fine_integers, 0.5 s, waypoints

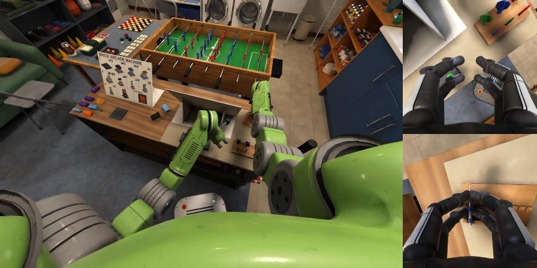R 615 -486 794, 4 -26 -96, -76 62 -20, 0, tips 18 -4 145, 18 5 145, -18 9 146, -18 -10 146. L 405 -158 911, 14 -32 -94, -92 -40 0, 18, tips 18 17 147, 18 -17 147, -18 -17 146, -18 16 146. Base. Camera 99 -13 1546, 49 -8 -87, -16 -99 0
61548,-48590,79447,12785,-27629,3999,0,1843,-443,14532,1842,486,14498,-1842,918,14637,-1842,-998,14632,40457,-15751,91121,24375,-16011,4437,1827,1845,1725,14679,1842,-1703,14671,-1842,-1685,14635,-1842,1631,14613,0,0,0

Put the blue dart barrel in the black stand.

61565,-48643,82706,12687,-27737,3918,0,1843,113,14253,1842,-355,14074,-1842,-415,14076,-1842,297,14064,39850,-17187,91389,22311,-17561,4754,1902,1845,1738,14598,1842,-1695,14665,-1842,-1710,14625,-1842,1645,14612,6,14,2
